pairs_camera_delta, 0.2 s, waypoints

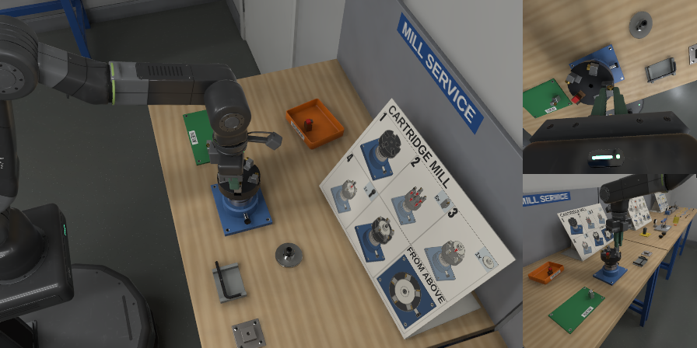R -58 14 1061, 1 60 80, -2 80 -60, 12. Camera 1025, 0 -59 -80

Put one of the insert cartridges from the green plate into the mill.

position x=+0 y=+3 z=+5 grip=-12
